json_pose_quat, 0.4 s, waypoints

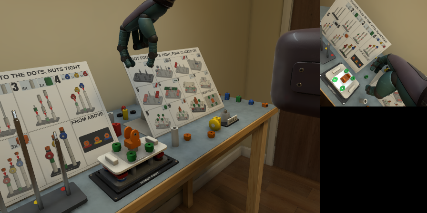R 466 87 272, -1 0 -100, 95 32 0, 41, tips 15 19 124, 24 74 125, 6 75 125, -10 40 66, -21 39 59. Base. Camera 52 398 329, 71 -63 -31, -68 -73 -6
{"arm": {"position": [0.466, 0.087, 0.272], "rotation": [0.003, -0.582, -0.813, 0.000], "gripper": 0.041, "thumb": [0.015, 0.019, 0.124], "index": [0.024, 0.074, 0.125], "middle": [0.006, 0.075, 0.125], "ring": [-0.010, 0.040, 0.066], "little": [-0.021, 0.039, 0.059]}, "base": [0.000, 0.000, 0.000]}

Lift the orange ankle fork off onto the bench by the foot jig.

{"arm": {"position": [0.462, 0.130, 0.203], "rotation": [0.001, -0.688, -0.726, 0.001], "gripper": 0.044, "thumb": [0.015, 0.018, 0.124], "index": [0.024, 0.077, 0.125], "middle": [0.007, 0.077, 0.125], "ring": [-0.010, 0.041, 0.066], "little": [-0.021, 0.039, 0.060]}}
